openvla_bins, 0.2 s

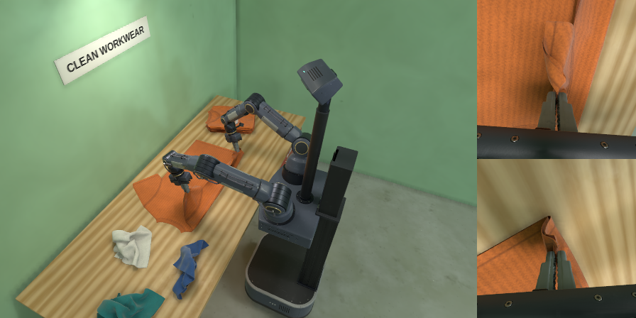R -9 -58 2014, 26 86 43, 65 17 -74, 3. L -281 170 1683, 25 77 59, 91 3 -42, 3. Base. Camera 2184, -1 -73 -68

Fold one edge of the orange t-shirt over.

130 128 128 128 128 128 0 130 128 127 128 128 128 0 129 128 128
